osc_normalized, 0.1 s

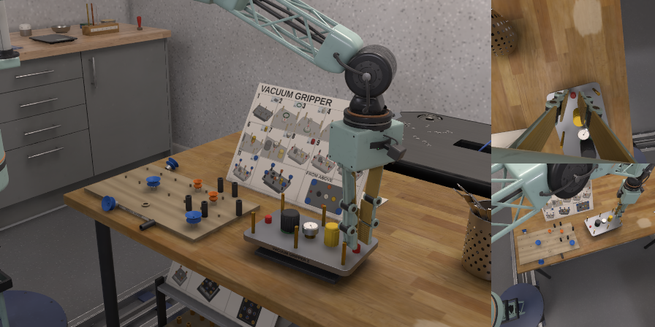R 1046 384 93, 0 0 -100, -31 -95 0, 26. Base. Camera 1532 -523 650, -61 70 -37, 75 66 0

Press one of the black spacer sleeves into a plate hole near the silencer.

[0.000, 0.000, 0.000, 0.000, 0.000, 0.000, 0.70, 0.000, 0.000, 0.000]
